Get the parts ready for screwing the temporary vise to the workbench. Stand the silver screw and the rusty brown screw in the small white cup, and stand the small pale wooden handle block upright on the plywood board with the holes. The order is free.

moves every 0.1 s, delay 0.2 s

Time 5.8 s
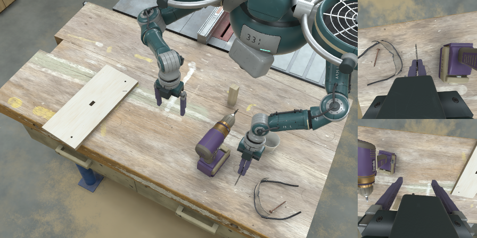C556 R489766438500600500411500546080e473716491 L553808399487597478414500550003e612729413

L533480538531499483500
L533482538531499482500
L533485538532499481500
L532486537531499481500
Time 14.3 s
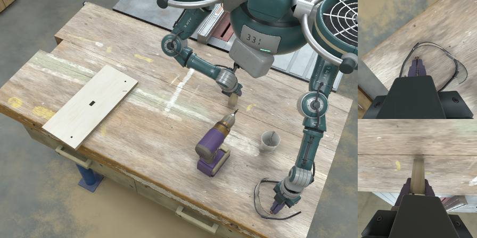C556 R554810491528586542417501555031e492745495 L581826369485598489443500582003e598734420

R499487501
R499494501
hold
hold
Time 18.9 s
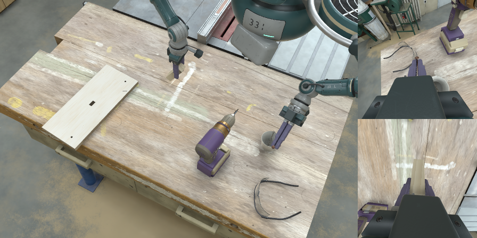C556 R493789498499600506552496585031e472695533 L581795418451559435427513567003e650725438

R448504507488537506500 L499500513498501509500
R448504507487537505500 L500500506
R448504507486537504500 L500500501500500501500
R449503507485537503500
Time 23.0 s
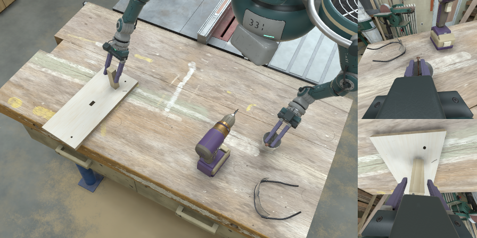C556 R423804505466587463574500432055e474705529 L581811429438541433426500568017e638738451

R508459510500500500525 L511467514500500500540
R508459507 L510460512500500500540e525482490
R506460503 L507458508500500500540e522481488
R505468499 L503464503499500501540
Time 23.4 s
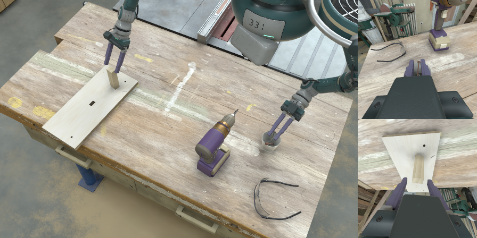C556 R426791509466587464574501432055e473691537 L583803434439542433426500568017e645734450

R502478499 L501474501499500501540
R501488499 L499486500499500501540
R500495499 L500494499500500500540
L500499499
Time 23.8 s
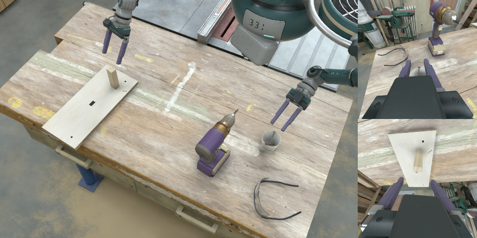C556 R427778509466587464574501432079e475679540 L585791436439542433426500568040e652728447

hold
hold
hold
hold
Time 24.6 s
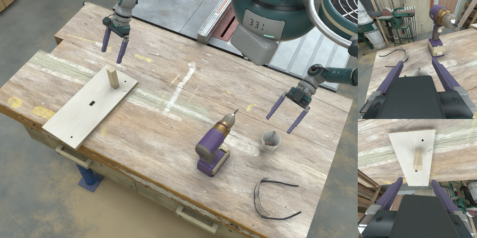C556 R427777509466587463574500432080e475678540 L585789436439542433426500568080e652728446

hold
hold
hold
hold
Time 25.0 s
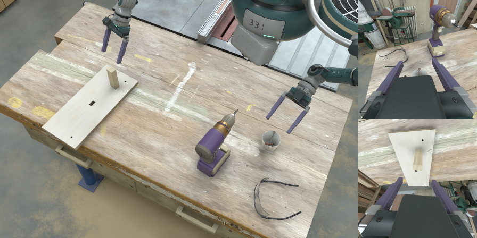C556 R427777509466587463574500432080e475678540 L585789436439542433426500568080e652728446

done
